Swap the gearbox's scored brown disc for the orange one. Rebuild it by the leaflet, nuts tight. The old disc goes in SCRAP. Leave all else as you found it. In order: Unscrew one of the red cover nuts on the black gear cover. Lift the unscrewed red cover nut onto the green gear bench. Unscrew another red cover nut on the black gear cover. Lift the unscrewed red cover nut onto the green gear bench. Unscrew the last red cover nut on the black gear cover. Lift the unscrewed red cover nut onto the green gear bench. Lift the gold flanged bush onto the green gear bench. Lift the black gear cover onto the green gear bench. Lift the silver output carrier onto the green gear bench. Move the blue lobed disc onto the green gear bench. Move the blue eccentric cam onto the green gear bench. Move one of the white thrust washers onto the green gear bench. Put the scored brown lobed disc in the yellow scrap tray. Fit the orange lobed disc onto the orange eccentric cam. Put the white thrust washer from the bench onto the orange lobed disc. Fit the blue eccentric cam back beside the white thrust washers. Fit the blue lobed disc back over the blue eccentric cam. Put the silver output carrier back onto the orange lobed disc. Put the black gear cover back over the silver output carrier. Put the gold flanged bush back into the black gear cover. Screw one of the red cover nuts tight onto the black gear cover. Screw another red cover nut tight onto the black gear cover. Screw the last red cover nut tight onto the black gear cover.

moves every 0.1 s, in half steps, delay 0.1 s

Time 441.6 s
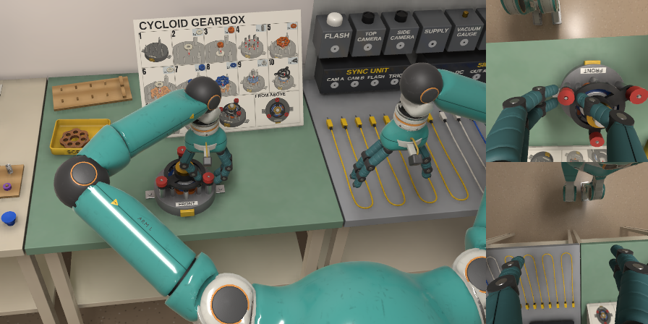C546 R584719453500600500401500487126t500425646i512574647m488574647e649698463 L491749476504600499400504496026t500522645i512479646m488479647e439695420

L500500500500504500500t500496500i500505500m500505500
L500500500500506500500
L500500500500506500500t500496500m500505500
L500500500500506500500i500502500m500505500
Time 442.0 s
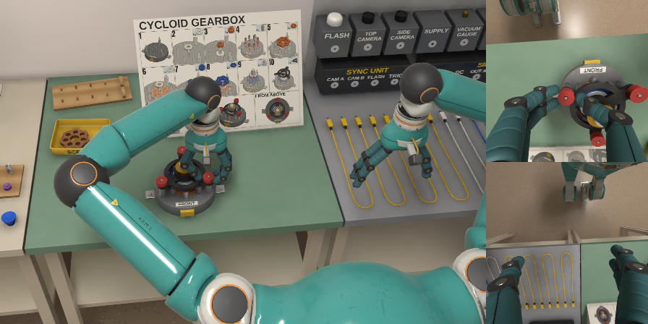C546 R584719453500600500401500487126t500425646i512574647m488574647e649697463 L491749476504600499400504498021t500520645i512482647m488482647e439695420

L500500500500510500500t500494498i500505498m500505498
L501500502500518500500t500480492i500515494m500515494
L499500503500546500500t500474487i500520491m500519491
L501500502500578500500i500519492
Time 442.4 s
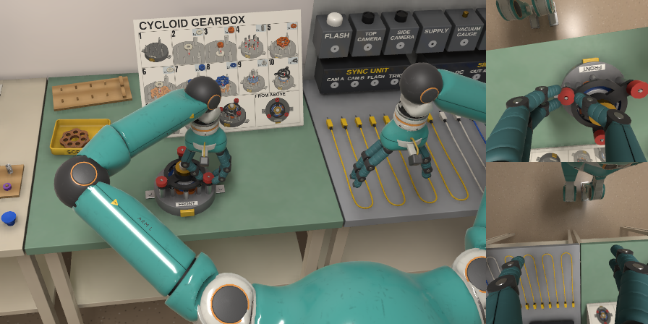C546 R584719453500600500401500487126t500425646i512574647m488574647e649697463 L491749476504600499400504507017t500518645i512484646m488485646e439696421

L501500502500598500500i500520492m500519492e503504507
L503498501500608500500
L503498501500612500500t500475488i500522491m500520492
L503500501500612500500t500472485i500524489m500522490
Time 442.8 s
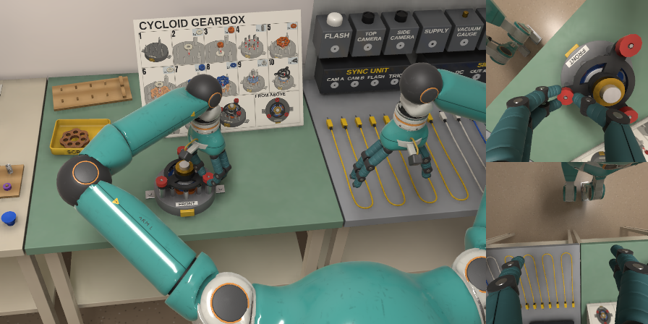C546 R584719453500600500401500487126t500425646i512574647m488574647e649698463 L491749476503600497428504569015t500517644i512484646m488485646e439697423

L502498499502612499500t500469482i500527487m500525488e503504507
L502498499502614499500t500468481i500528486m500526487
L502498499500614500500
L500498500500612500500e503506507
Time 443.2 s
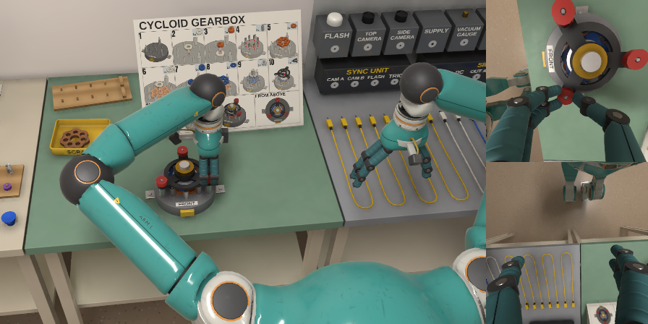C546 R584719453500600500401500487126t500425646i512574647m488574647e649697463 L492749476500600496505504600014t500516644i512484646m488486646e440699425

L500498500500612500500
L500498500502612499500
L500498500502612499500e498506501
L500498500500612500500
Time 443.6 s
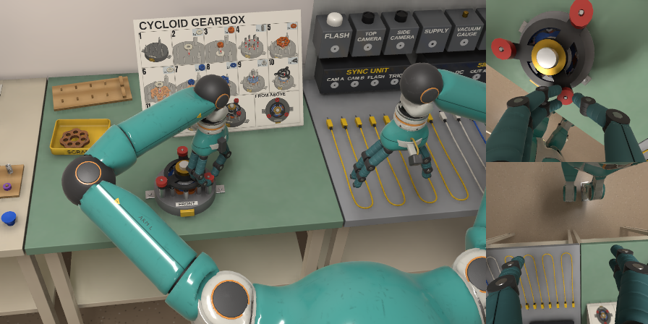C546 R584719453500600500401500487126t500425646i512574647m488574647e649697463 L492749476498600497579504562014t500516644i512484646m488486646e440701426

L500498500500612500500
L500498500502612499500e494506496
L500498500502614499500
L498498501500614500500
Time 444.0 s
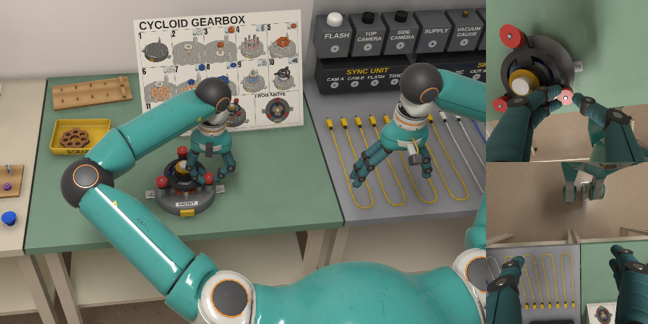C546 R584719453500600500401500487126t500425646i512574647m488574647e649697463 L492749475497600500598503481014t500516644i512484646m488486646e439703426

L498498501500612500500e494508496
L500498500500612500500
L501498502500612500500
L501498502499614498500e494508496
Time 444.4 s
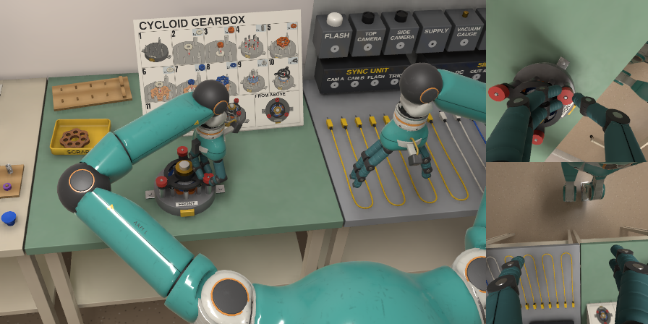C546 R584719453500600500401500487126t500425646i512574647m488574647e649697463 L491749475498600502550503414014t500516644i512484646m488486646e437705425

L501498502499614498500
L503498501500606500500m500523488
L504498500500568500500
L508498499i500532484m500517491
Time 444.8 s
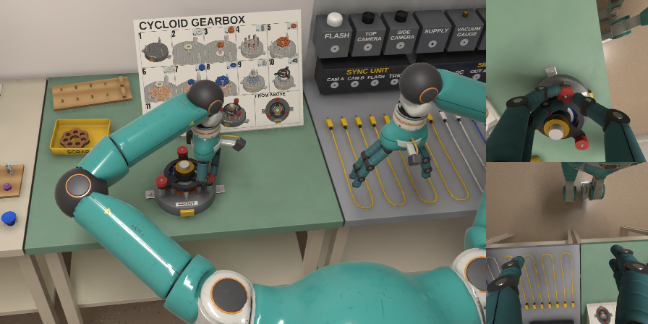C546 R584719453500600500401500487126t500425646i512574647m488574647e649698463 L490749476500600503471503404012t500516644i512482646m488491644e436707424

L510498498499506498500m500512494
Li500534483m500507497
hold
L512498498499506498500
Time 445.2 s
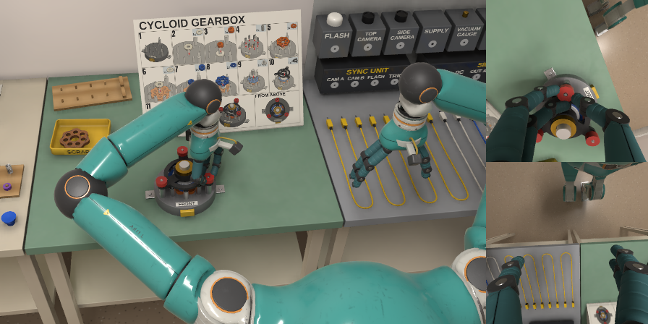C546 R584719453500600500401500487126t500425646i512574647m488574647e649698463 L490749476501600503461503408009t500515644i512481647m488497642e436708424

L512500498499530498500m500506498e499496498
L510500498499552498500
L510500498500540500500i500535482m500503499
Li500536481m500501500
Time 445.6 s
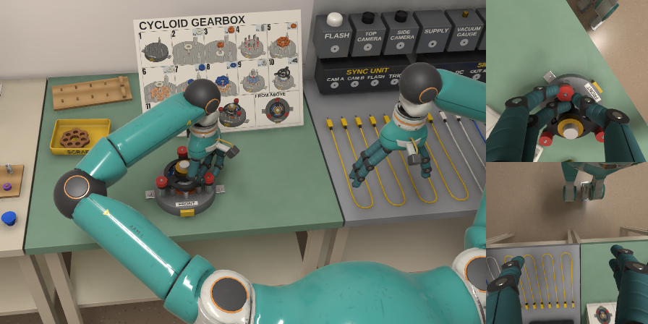C546 R584719453500600500401500487126t500425646i512574647m488574647e649697463 L490749476502600503441503420007t500515644i512481647m488500641e436707424

L511500496499504498500
hold
Li500537480m500499501
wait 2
Lt500484492i500520492
Lt500501500i500501500m500500499
Lt500502500i500499500m500498500
Lt500503500i500498500m500497500
L511498496t500503500i500497500m500495501
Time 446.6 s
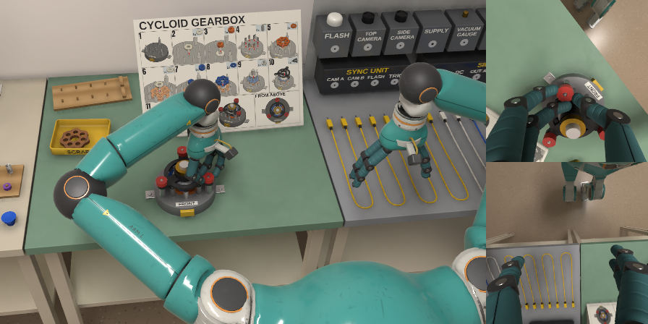C546 R584719453500600500401500487126t500425646i512574647m488574647e649697463 L490749476502600503438503422010t500517644i512479647m488500641e436708424

Lt500508500i500493499m500483503
Lt500513501i500491499m500471505
Lt500509501i500495499m500465506
Li500499500m500461507
